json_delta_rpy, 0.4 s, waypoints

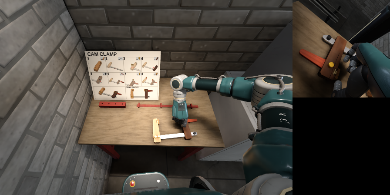R 405 -224 34, 3 -5 -100, -100 2 -3, 30, tips 16 16 107, 16 78 108, 7 44 74, -10 40 66, -22 40 58. Base. Head -5 55. Camera 126 -10 675, 57 -4 -82, -8 -100 0

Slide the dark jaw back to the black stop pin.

{"arm": {"position": {"x": -15.9, "y": -8.3, "z": 13.3}, "rotation": {"roll": 0.6, "pitch": -0.4, "yaw": -21.1}, "thumb": {"thumb_x": -0.1, "thumb_y": 0.1, "thumb_z": -0.1}, "index": {"index_x": 0.0, "index_y": 0.2, "index_z": 0.4}, "middle": {"middle_x": 0.0, "middle_y": -0.6, "middle_z": -0.7}, "ring": {"ring_x": -0.1, "ring_y": 0.2, "ring_z": -0.3}, "little": {"little_x": 0.9, "little_y": -1.0, "little_z": 1.3}}, "base": {"forward": -0.1, "left": 0.0, "turn_left": 0.0}}
